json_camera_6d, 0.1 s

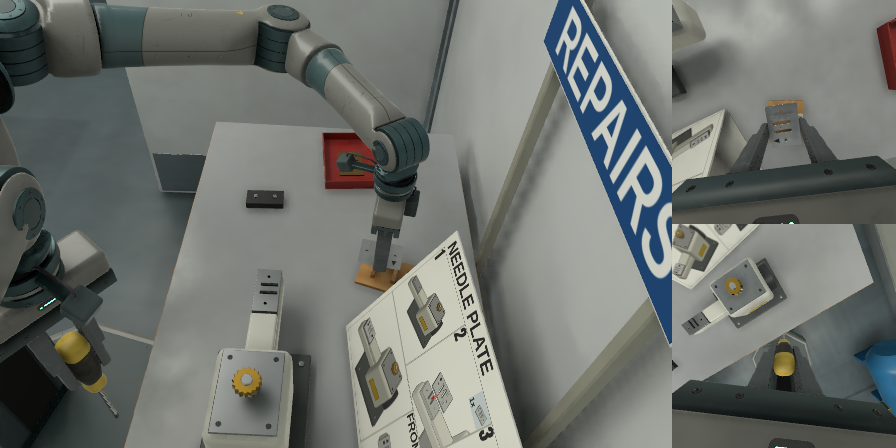R -285 159 614, -4 66 75, -65 55 -52, 29. L 87 51 1018, -4 66 75, 20 -73 65, 56. Base. Camera 870, 4 -66 -75
{"right": {"position": [-0.285, 0.159, 0.614], "rotation": [0.756, 0.514, -0.406, -0.653, 0.549, -0.521], "gripper": 0.029}, "left": {"position": [0.087, 0.051, 1.018], "rotation": [-0.979, -0.177, 0.104, 0.202, -0.729, 0.654], "gripper": 0.056}, "base": [0.000, 0.000, 0.000]}

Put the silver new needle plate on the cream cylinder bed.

{"right": {"position": [-0.285, 0.159, 0.614], "rotation": [0.756, 0.513, -0.406, -0.653, 0.549, -0.521], "gripper": 0.000}, "left": {"position": [0.074, 0.044, 1.010], "rotation": [-0.998, -0.064, 0.001, 0.049, -0.748, 0.662], "gripper": 0.045}, "base": [0.000, 0.000, 0.000]}
